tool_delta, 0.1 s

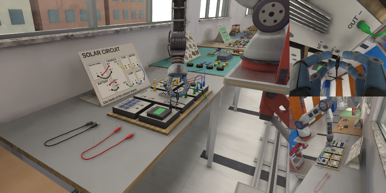R 153 368 931, -4 88 -47, 100 1 -5, 22, tips 18 -20 131, 18 18 128, -18 10 144, -18 -13 146. Base. Camera 451, 0 37 93, 100 1 0

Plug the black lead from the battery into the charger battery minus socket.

R500500501500500500501t500499500i500499500m500492496r500508497
